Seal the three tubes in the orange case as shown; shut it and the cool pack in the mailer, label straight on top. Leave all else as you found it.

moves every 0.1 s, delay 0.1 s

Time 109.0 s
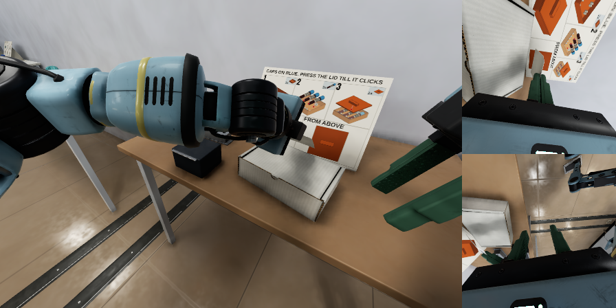C535 R549541284466593513463500407044e629527250 L544551347559550564534413537000e436520303 E510535

L498521497
L496523496500501500500
L495519495
L495517494
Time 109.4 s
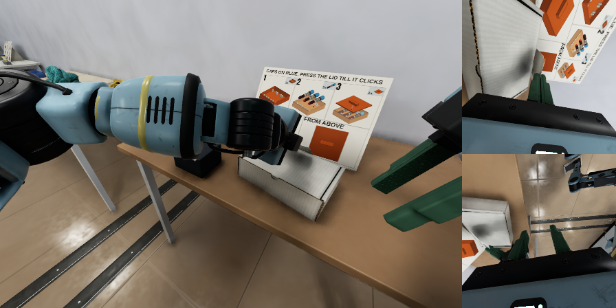C535 R549541284465593513463500407044e629527250 L543560346560550563534413536000e434525304 E510535

L495515494e496505501
L495514495
L496514496
L496515496
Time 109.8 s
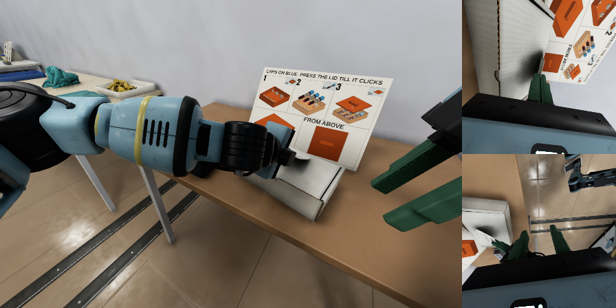C535 R549541285465593513463500407044e630528250 L541566344560550563534413536000e432529305 E510535

L497513496
L498512497
L498509499500500500514
L498504499500500500507
